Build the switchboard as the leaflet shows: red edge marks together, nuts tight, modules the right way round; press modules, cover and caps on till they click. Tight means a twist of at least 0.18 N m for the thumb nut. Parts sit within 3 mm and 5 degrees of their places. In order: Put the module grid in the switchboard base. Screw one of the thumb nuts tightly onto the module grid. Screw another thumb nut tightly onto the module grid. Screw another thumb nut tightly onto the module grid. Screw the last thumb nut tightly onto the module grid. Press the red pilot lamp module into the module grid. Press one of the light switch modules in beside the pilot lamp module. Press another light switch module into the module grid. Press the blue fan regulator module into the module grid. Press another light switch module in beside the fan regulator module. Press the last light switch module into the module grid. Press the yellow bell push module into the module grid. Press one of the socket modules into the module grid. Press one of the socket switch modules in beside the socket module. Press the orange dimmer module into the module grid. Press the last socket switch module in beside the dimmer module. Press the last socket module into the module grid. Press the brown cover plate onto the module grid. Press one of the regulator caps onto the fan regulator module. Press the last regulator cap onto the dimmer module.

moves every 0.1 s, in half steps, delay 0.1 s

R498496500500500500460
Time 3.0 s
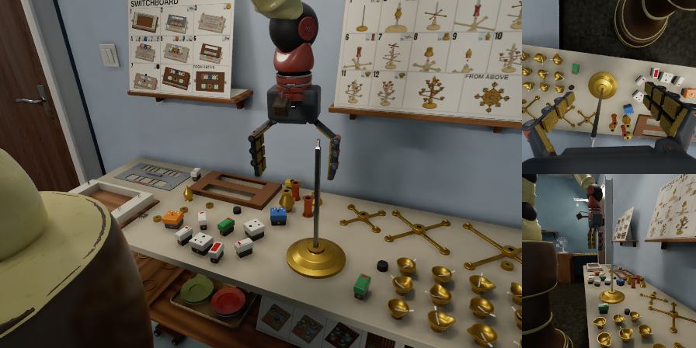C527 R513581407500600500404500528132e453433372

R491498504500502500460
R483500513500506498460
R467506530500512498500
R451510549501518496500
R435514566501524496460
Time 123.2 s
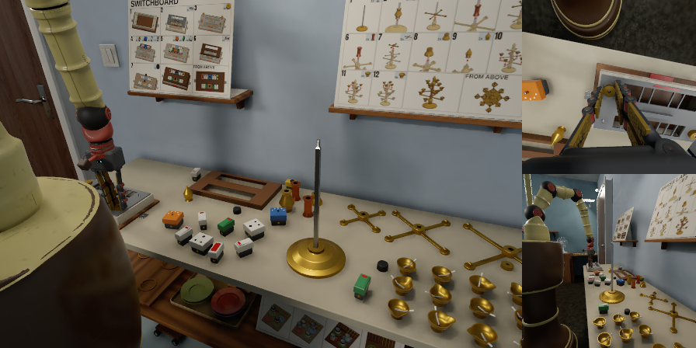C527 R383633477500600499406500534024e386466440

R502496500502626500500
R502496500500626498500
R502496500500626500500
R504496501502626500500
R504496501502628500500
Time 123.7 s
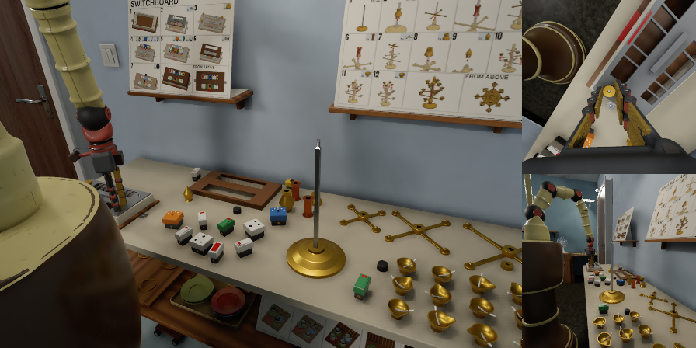C527 R382633477499600499489501599024e386466440

R504496501500626498500
R504496501500624498500
R504496501500598498500
R504496499500550500500
R504496499500514500500
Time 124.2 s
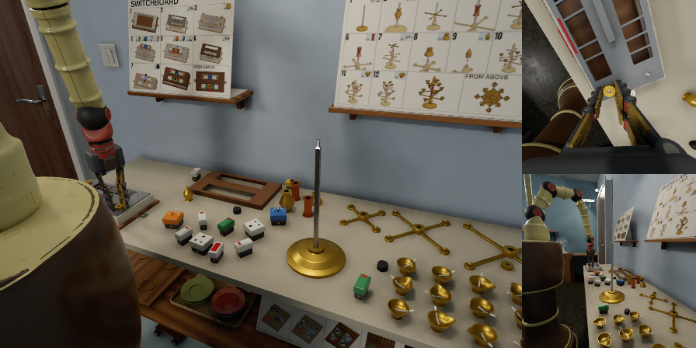C527 R382633477499600500578501563024e386466440

hold
Re495498515
Re494498517
hold
hold
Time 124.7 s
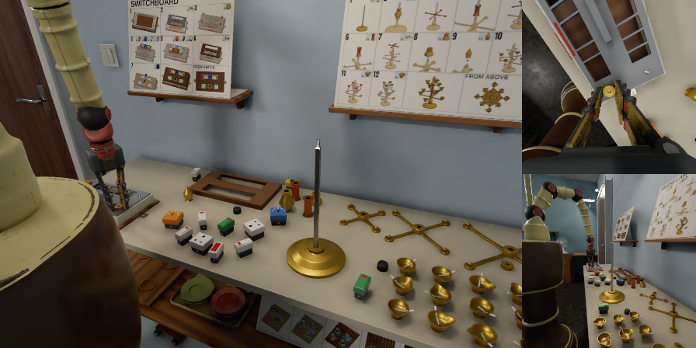C527 R382633477499600500578501562024e386465441

hold
R504496499500500498515
R504496499500500498510
hold
hold
hold
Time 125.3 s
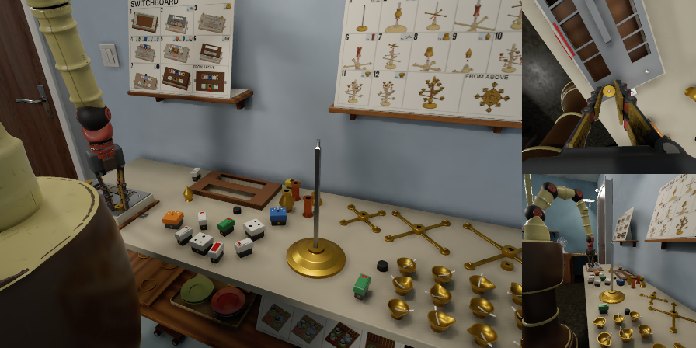C527 R383633477500600500579500562027e386465441

hold
R498496498502472500500
R500496498502426500500
R500496498500392500500
R500498498500378500500
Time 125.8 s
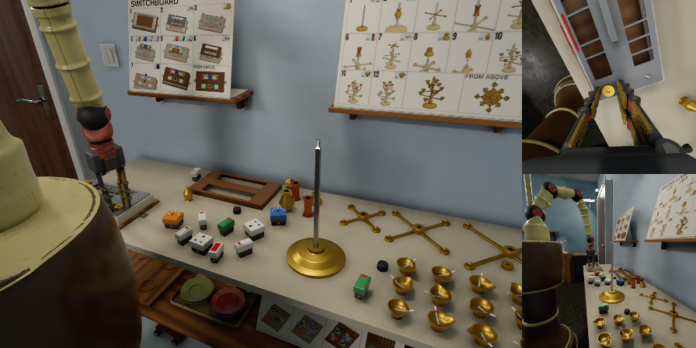C527 R383633477500600500562500578034e386465441

R500498498500374500500
R502498498500374500500
R502496498500374500500
R501496496500374500500
R501496496500374500500
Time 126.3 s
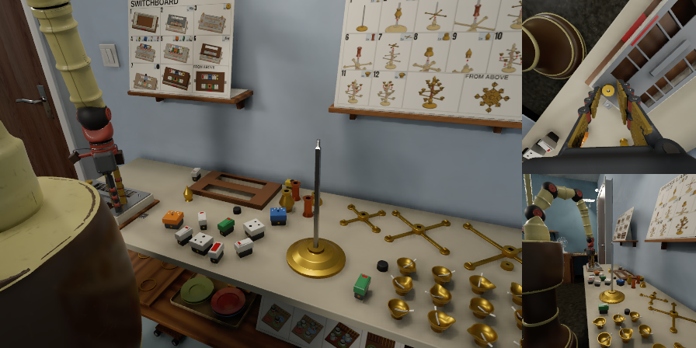C527 R383633477500600500458500591034e386465441

R500498498500374500500
R502498498500374500500
R502498498500374500500
R503496496500374500500
R501496496500374500500
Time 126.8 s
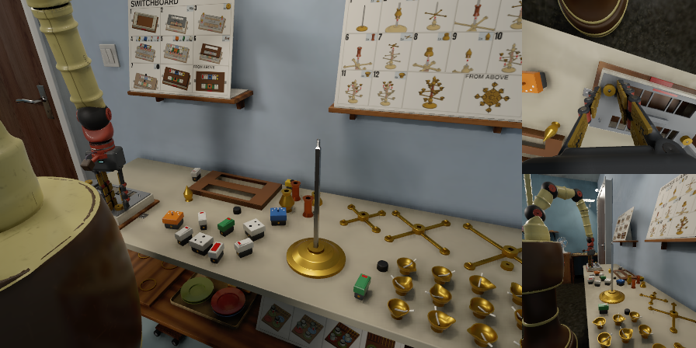C527 R383633478500600500400500490034e386465441

R500496498500374500500
R500496498502374500500
R500496498502374500500
R501496496500374500500
R500496498500374500500
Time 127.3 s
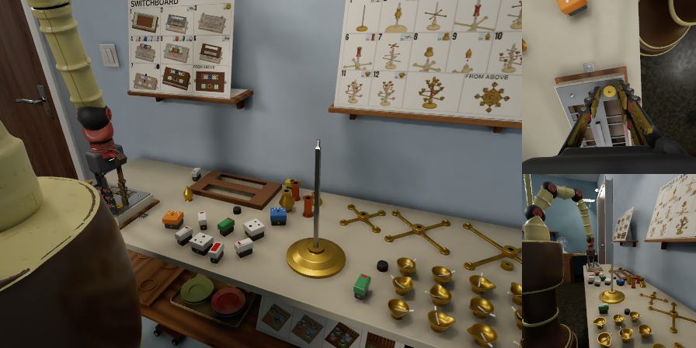C527 R383633477500600500465500406034e386465441

R500498498500374500500
R502498498502374500500
R500496498502374500500
R500494498500376500500
R500494498500376500500
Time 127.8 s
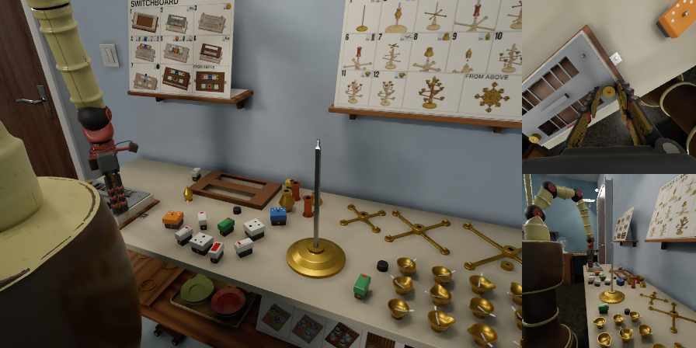C527 R383633478500600500561500421034e386466441

R500496498500404500481
R500498498502450500500
hold
R503496496
Re497502516
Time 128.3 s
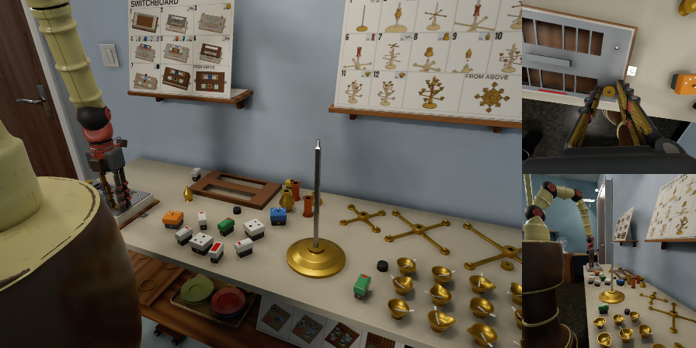C527 R382633478500600500597500475031e386466440

hold
hold
hold
R503496496500526500500
R503496496500572500500
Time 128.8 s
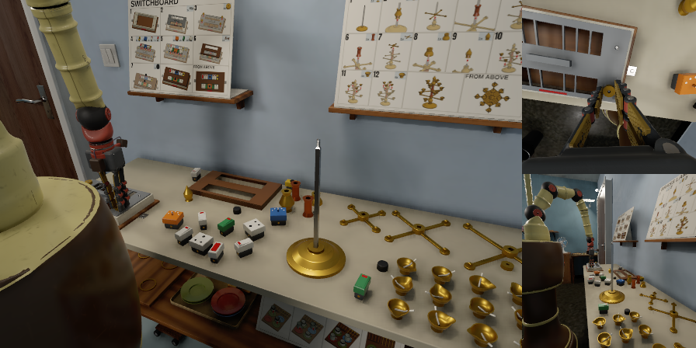C527 R382633478500600501597501474024e386465441

R502496498500610500500
R502496498500624500500
R502496498500626500500
R502498498500626500500
R502498498500626500500
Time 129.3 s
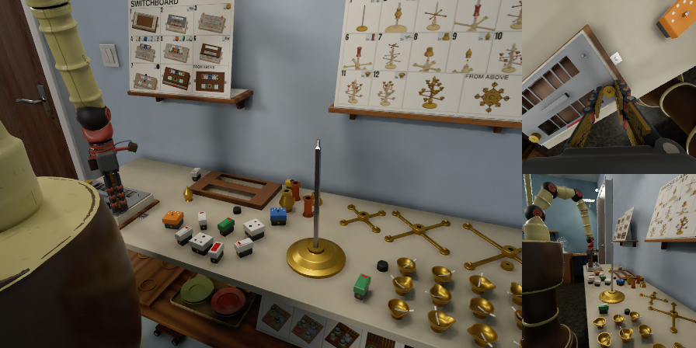C527 R383633477500600501542501409024e386465441

R500498498500626500500
R500496500500626500500
R500496500500626502500
R502496500502626502500
R502496500502628500500
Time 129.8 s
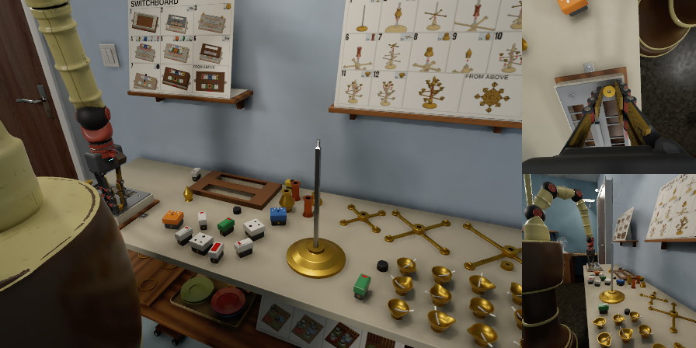C527 R383633477500600500429500430024e386465441

R502496500500628500500
R502496500500626500500
R502496500502626500500
R502496500502626500500
R502496500500626500500
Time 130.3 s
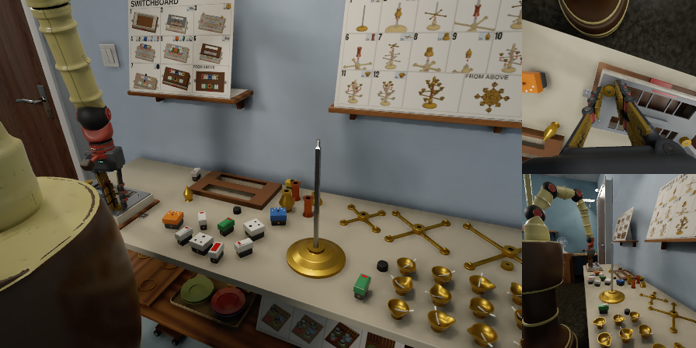C527 R383633477500600499403500523024e386465441

R502496500500626500500
R502496500502626500500
R502496500502626498500
R502496498500626498500
R502496498500626500500
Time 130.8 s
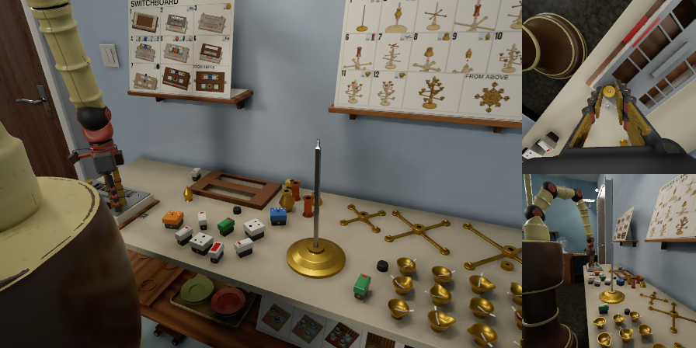C527 R382633477500600500478500598024e386465441

R502496498502626500500
R502496498500626500500
R502496498500598500500
R502496498500550500500
hold
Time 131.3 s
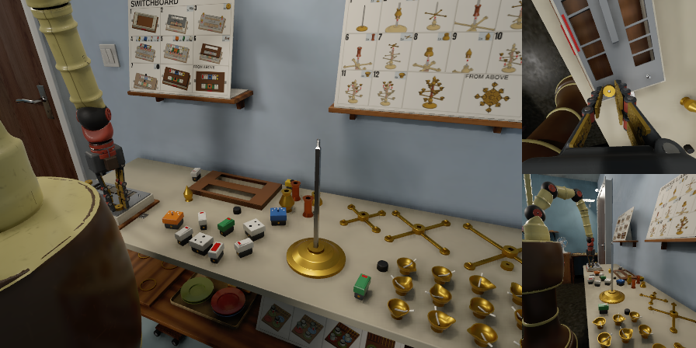C527 R382633477499600500577501564024e386465441

R502496498500502498500
hold
hold
hold
R502496498502500500514
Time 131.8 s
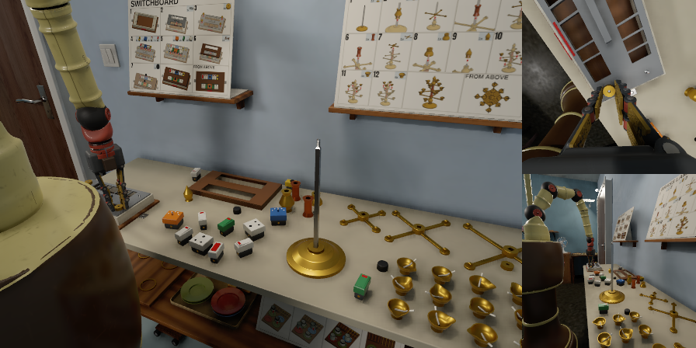C527 R382633477500600500578500562024e386466441

R502496498502500500510
hold
hold
hold
hold
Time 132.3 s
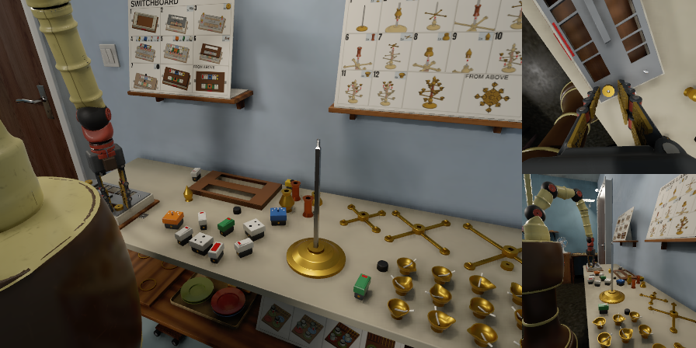C527 R383633477500600500579500562038e386465441

R500498498500474500500
R502498498500426500500
R502496498500390500506
R503496496500378500500
R501496496500376500500
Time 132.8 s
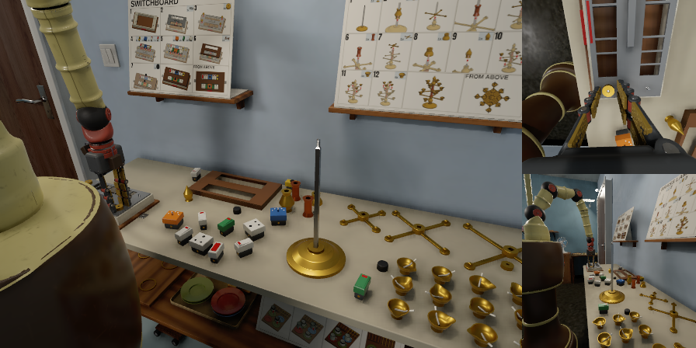C527 R383633477500600500524500597034e386465441

R500496498500374500500
R500496500500374500500
R502496498500374500500
R503496496500374500500
R502496498500374500500
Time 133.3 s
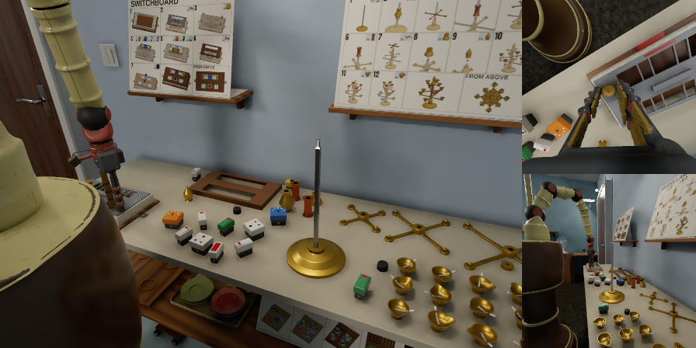C527 R383633477500600500423500564034e386465441

R500496498500374500500
R500496498500374500500
R500496498500374500500
R500498498500374500500
R502498498500374500500
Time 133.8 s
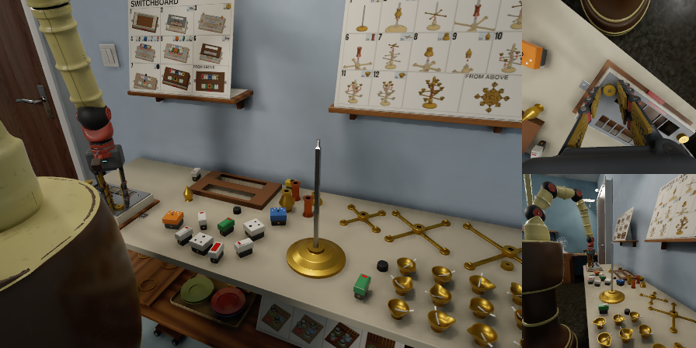C527 R383633477500600500405500469034e386465441

R502498498502374500500
R502496498502374500500
R501496496500374500500
R500496498500374500500
R500498498500374500500
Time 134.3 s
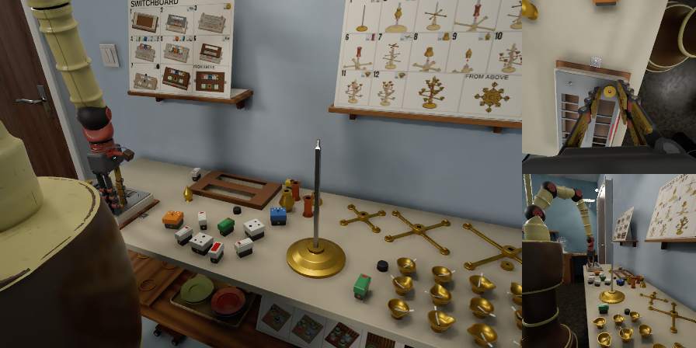C527 R383633478500600500498500400034e386466441

R500498498500374500500
R500496498500374500500
R500496498502376500500
R503496496502378500500
R503498496500404500481
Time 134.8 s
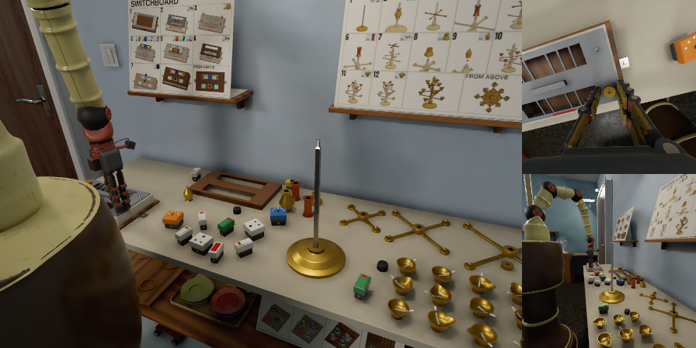C527 R383633478500600500589500454034e386466440

R500496498500450500500
hold
R501496496500498500500
hold
hold
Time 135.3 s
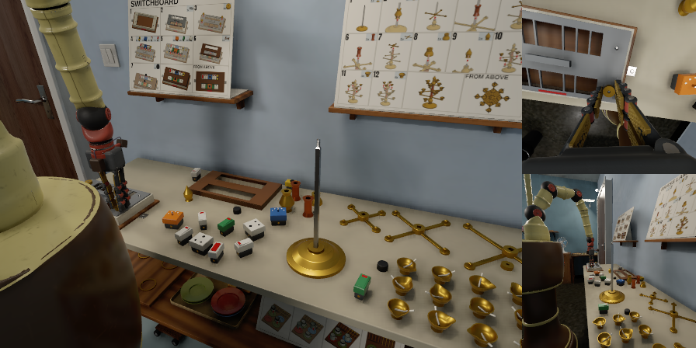C527 R382633478500600500597500475025e386466440

hold
hold
R503496496500528500500
R503496496500574500500
R503496496500610500500
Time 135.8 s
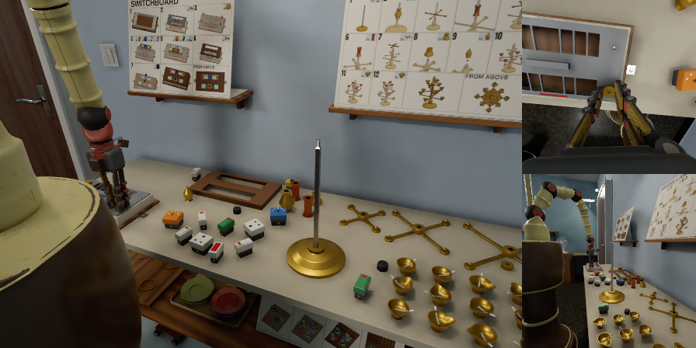C527 R383633478500600500589500454024e386466440

R503496496500624500500
R502496498500626500500
R500496498500626500500
R500496498500626500500
R500496498500626500500
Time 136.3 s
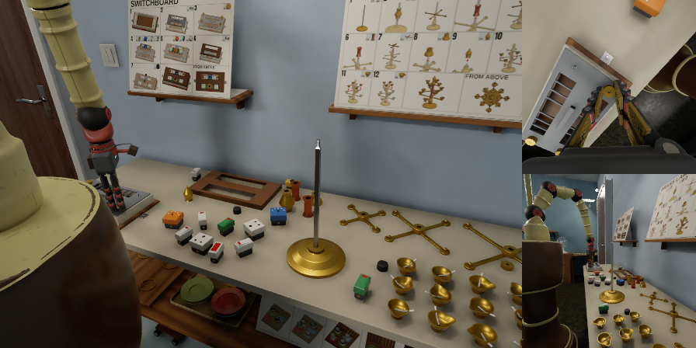C527 R383633477500600500499500400024e386466440

R500496500500626500500
R500496500500626500500
R502496502502626500500
R502498502502626500500
R502498502502626500500
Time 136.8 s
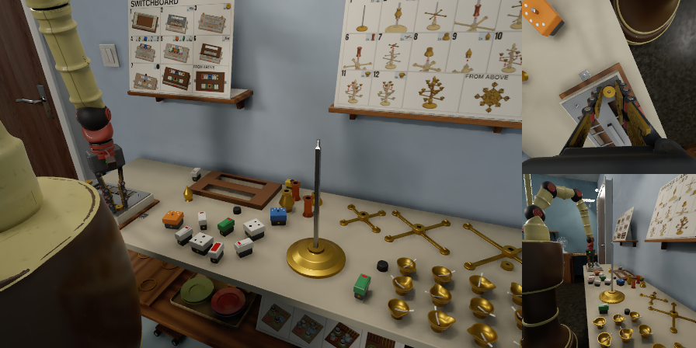C527 R383633477500600499415500448024e386466440

R502498502502626500500
R502498502502626500500
R502498502502626500500
R504498503502626500500
R504498503502626498500
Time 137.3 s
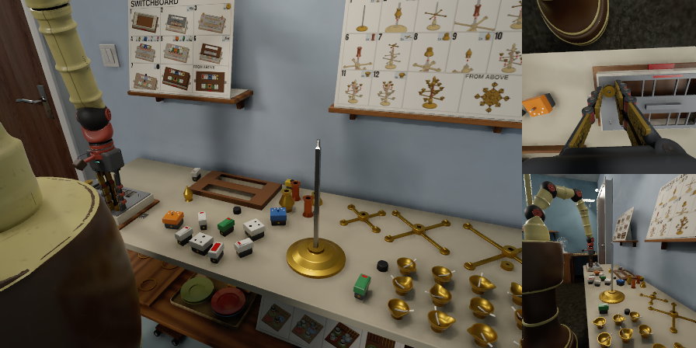C527 R382633477500600499416500554024e386466440

R504498503500626498500
R506498501500626500500
R506498499502628500500
R504498499502628498500
R504498499500626498500
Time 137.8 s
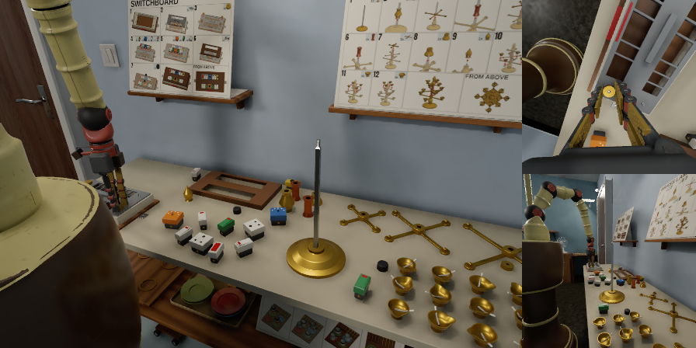C527 R382634477499600500512501599024e387466441

R504498499500624498500
R506498499500596498500
R504496499500550498500
hold
hold
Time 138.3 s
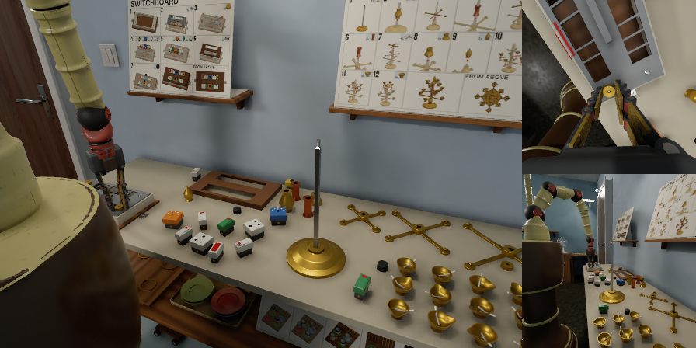C527 R382634477499600500578501562024e386466441

Re501500516
hold
hold
hold
R505496497500500500514
R505496497500500500510
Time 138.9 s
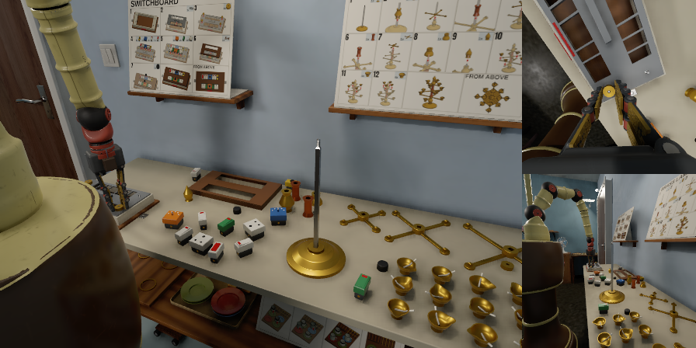C527 R382634477500600500578500562024e386466441

hold
hold
hold
hold
hold
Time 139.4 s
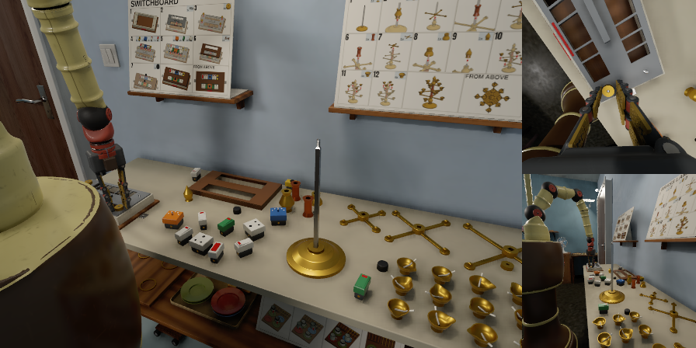C527 R383633478499600500579501562033e387466441

R500498498
R500498498502472500500
R500498498502426500500
R501496496500392500500
R500496498500378500500
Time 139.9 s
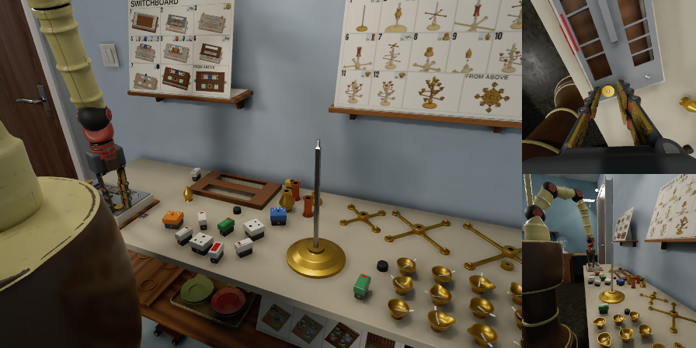C527 R383634477499600500562500578034e386466441

R500496498500374500500
R500496498500374500500
R500496500500374500500
R500498500500374500500
R500498498500374500500
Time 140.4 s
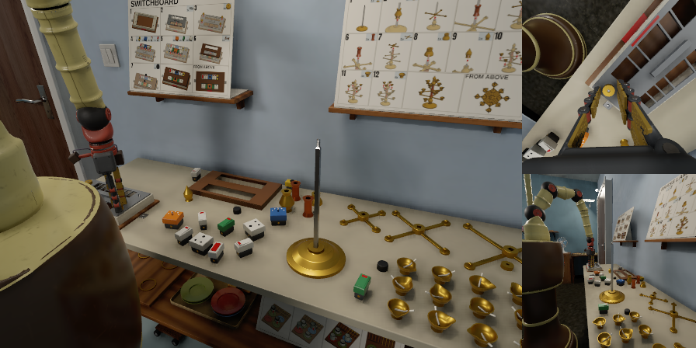C527 R382633477500600500458500591034e386466441

R502496498500374500500
R502496498502374500500
R502496498502374500500
R501496496500374500500
R501496496500374500500
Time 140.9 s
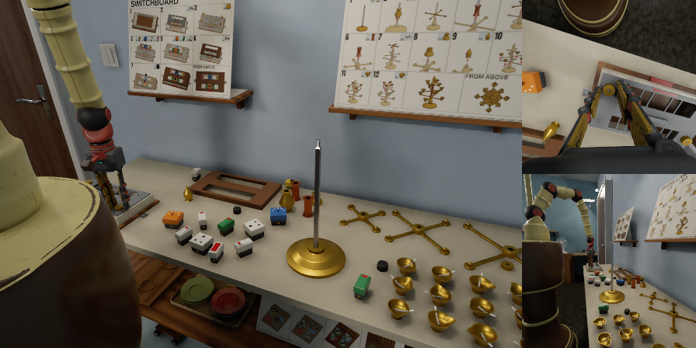C527 R383634478500600500400500490034e386466441

R501496496500374500500
R501496496500374500500
R500496498500374500500
R502496498500374500500
R502496498500374500500
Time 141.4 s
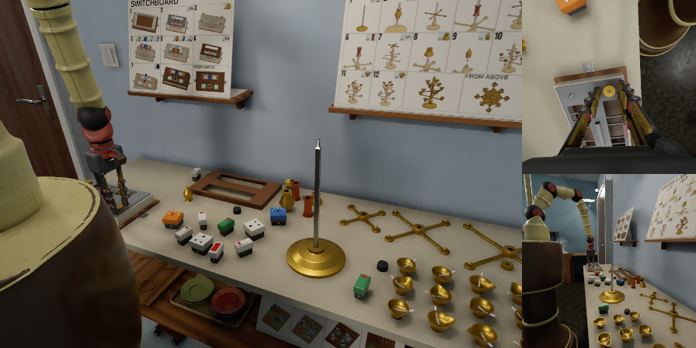C527 R383633477500600500465500406034e386466441

R502498498502374500500
R502498498502374500500
R502496498500376500500
R500496498500402500481
R500496498500450500500
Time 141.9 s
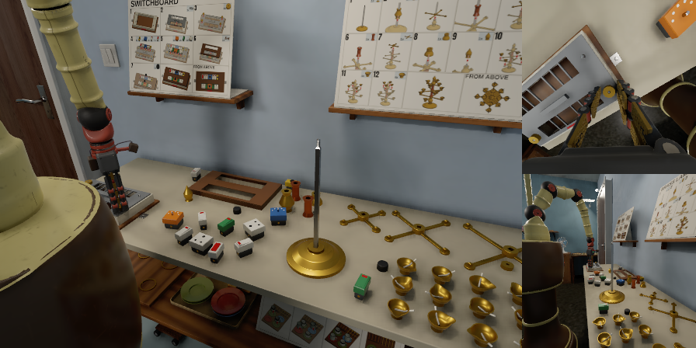C527 R383633478500600500568500427034e386466441

hold
hold
hold
hold
hold
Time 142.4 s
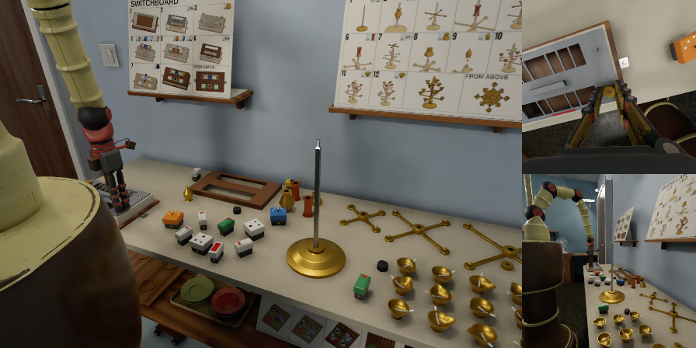C527 R383633478500600500577500436025e386466441

hold
R501498496500526500500
R501498496500572500500
R501498496500608500500
R500498498500622500500
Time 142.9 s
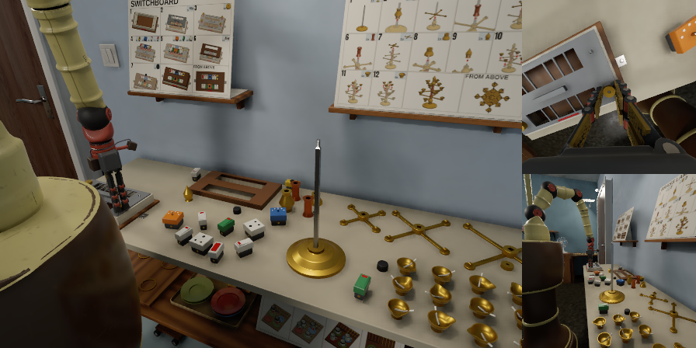C527 R383633478500600500561500420024e386466440

R500498498500626500500
R500498500500626500500
R500498500500626500500
R500498500500626500500
R500498500502626500500
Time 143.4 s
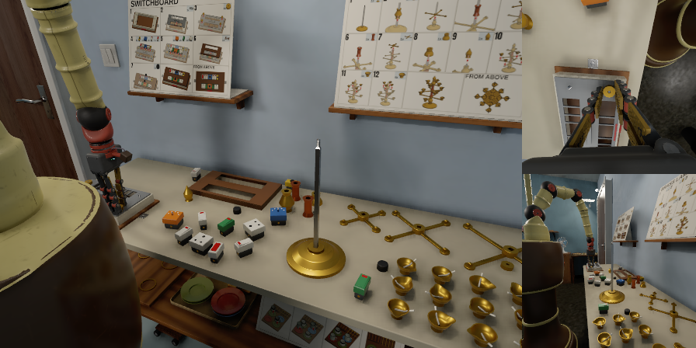C527 R383633477501600500456500410024e386466441

R500498502502626500500
R500498502502626500500
R502498502502628500500
R502498502502628500500
R502498502502626500500
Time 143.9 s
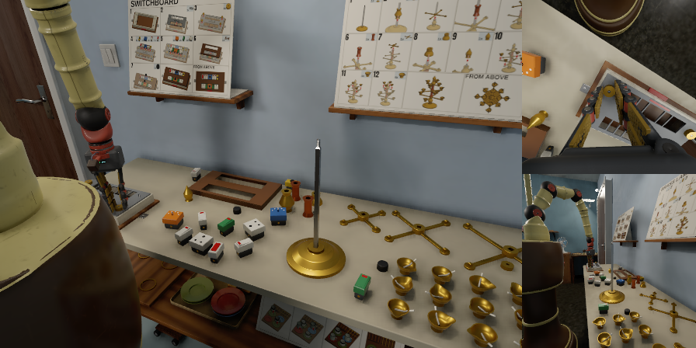C527 R383634477501600499400501501024e386466440

R502498502502626500500
R502498502502626500500
R502498500502626500500
R504498501502626500500
R504498501502626500500
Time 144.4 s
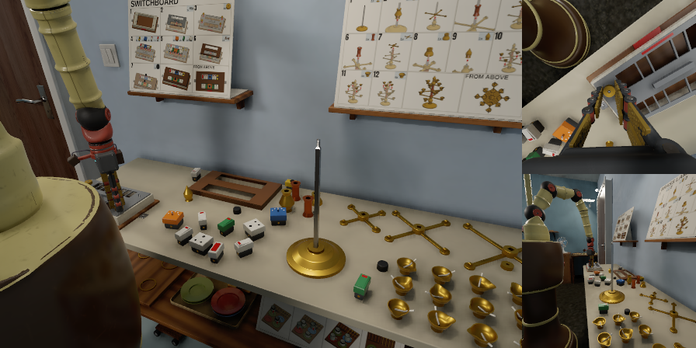C527 R382634477500600499467501595024e386466440

R504498499502628500500
R502498498500628500500
R502498498500626498500
R504498499500598498500
R502498500502552500500
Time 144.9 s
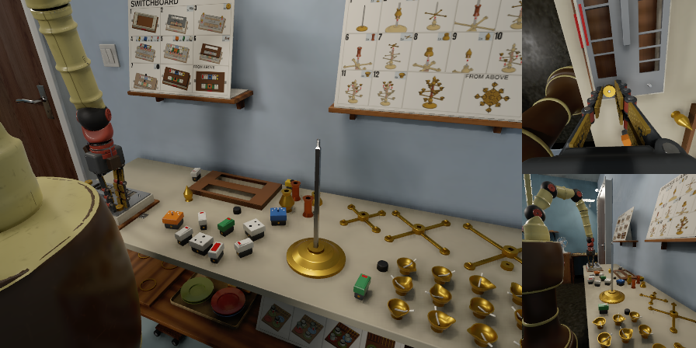C527 R382634477500600499562501578025e386466440

hold
hold
R502496498
R502496498500500500514
R502496498500500500509
hold
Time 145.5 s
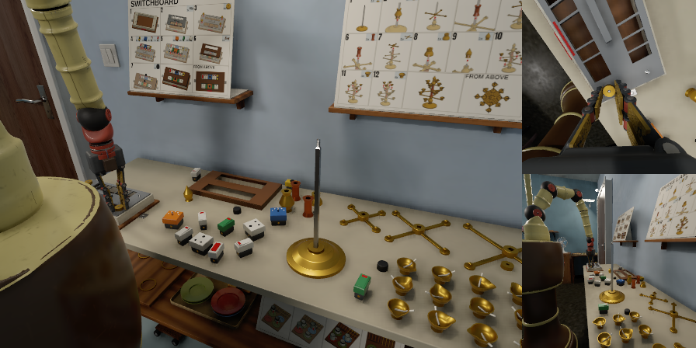C527 R382634477499600500578501562024e386466440

hold
hold
hold
R500494498
R500488498
R500478498
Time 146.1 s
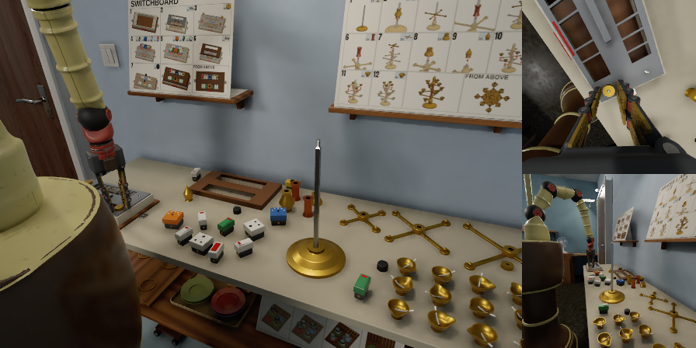C527 R382634477499600500578501562033e386466440

R502466500
R513460499
R530458494500502500500
R554464487500504500505
R577472485500504500500
